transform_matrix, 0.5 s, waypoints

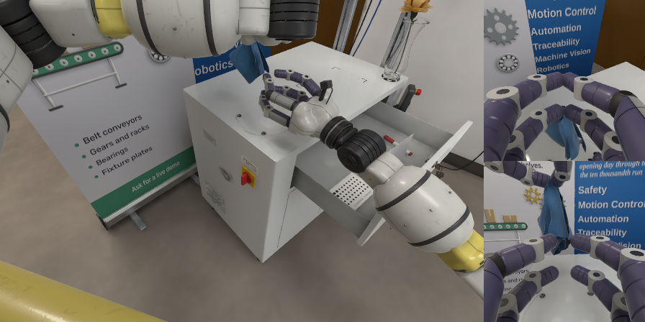R 878 138 996, 60 79 9, 80 -60 0, 20, tips 30 -23 235, 29 22 234, -29 23 235, -29 -22 234. L 907 213 1161, 85 40 -34, 43 -90 0, 0, tips 29 7 236, 29 -12 236, -29 -13 236, -29 11 235. Camera 149 23 1398, 67 20 -71, 29 -96 0
right matrix: -0.055 0.797 0.601 0.878 -0.074 -0.604 0.794 0.138 0.996 -0.001 0.092 0.996; gripper: 0.020; thumb: 0.030 -0.023 0.235; index: 0.029 0.022 0.234; middle: -0.029 0.023 0.235; ring: -0.029 -0.022 0.234
left matrix: 0.307 0.429 0.849 0.907 0.146 -0.903 0.403 0.213 0.940 0.000 -0.340 1.161; gripper: 0.000; thumb: 0.029 0.007 0.236; index: 0.029 -0.012 0.236; middle: -0.029 -0.013 0.236; ring: -0.029 0.011 0.235

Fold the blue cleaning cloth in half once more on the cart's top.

right matrix: -0.047 0.850 0.524 0.901 -0.075 -0.526 0.847 0.151 0.996 0.000 0.088 0.998; middle: -0.029 0.023 0.234; ring: -0.029 -0.023 0.234
left matrix: 0.308 0.428 0.850 0.907 0.146 -0.904 0.403 0.213 0.940 0.000 -0.340 1.161; thumb: 0.029 -0.009 0.228; index: 0.029 0.013 0.224; middle: -0.029 0.011 0.225; ring: -0.029 -0.012 0.225
